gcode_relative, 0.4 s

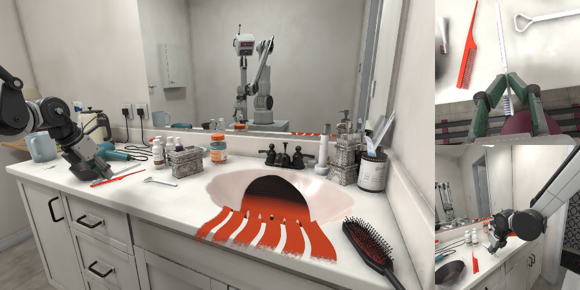R 475 55 65, 50 0 -87, 0 -100 0, 5. Base. Camera 77 -581 325, 84 47 -26, 48 -88 -5

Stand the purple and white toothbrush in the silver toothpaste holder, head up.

G91 G1 X18.7 Y-13.7 Z24.3 A-7.0 B-0.8 C7.7 S0.0
